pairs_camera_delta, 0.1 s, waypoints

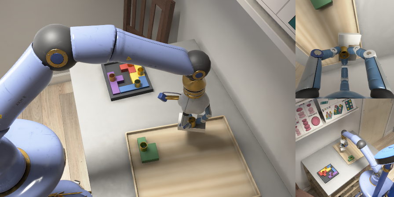R 143 70 872, 10 61 79, 60 -67 44, 19, tips 0 -20 145, 14 8 144, -14 8 144. Base. Camera 864, 1 -61 -79

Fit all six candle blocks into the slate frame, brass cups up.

position x=-10 y=-12 z=+6 rotation rx=-0.5 ry=-3.4 rz=-3.4 grip=-14 thumb thumb_x=+0 thumb_y=+13 thumb_z=-6 index index_x=-12 index_y=-10 index_z=-8 middle middle_x=+14 middle_y=-9 middle_z=-9 | base forward=+0 left=+0 turn_left=+0.0
